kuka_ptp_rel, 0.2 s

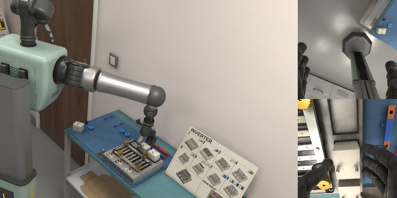R joints 67 82 -99 99 -60 -8 131, 375 -512 94, -1 0 -100, 90 -43 -1, 48, tips 0 -34 145, 23 32 147, 0 32 147, -23 32 147. L joints 150 37 -119 113 -84 46 -114, 438 209 547, 0 0 -100, 0 -100 0, 126, tips 0 76 145, 23 -74 147, 0 -74 147, -23 -74 147. Torso joints 921. Base. Camera -1084 -878 1239, 84 22 -49, 33 -93 14

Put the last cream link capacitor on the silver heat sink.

R: PTP_REL {A1 0.28, A2 0.39, A3 0.29, A4 0.40, A5 -0.55, A6 0.06, A7 0.04}
R: GRIP(48.9)
L: PTP_REL {A1 0.02, A2 0.03, A3 0.01, A4 0.05, A5 0.00, A6 0.00, A7 0.03}
